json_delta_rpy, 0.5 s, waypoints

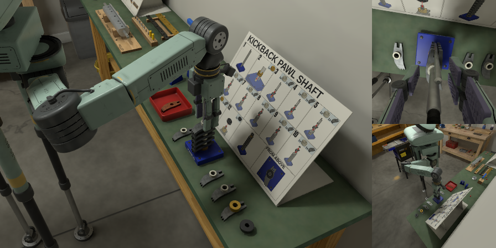R 660 -129 137, 0 0 -100, 47 -88 0, 44. Base. Camera 545 -843 761, 7 74 -67, 100 -9 0

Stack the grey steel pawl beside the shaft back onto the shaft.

{"arm": {"position": {"x": -2.9, "y": 3.6, "z": 98.4}, "rotation": {"roll": -0.1, "pitch": -0.1, "yaw": 0.0}}, "base": {"forward": 0.0, "left": -0.2, "turn_left": 0.0}}
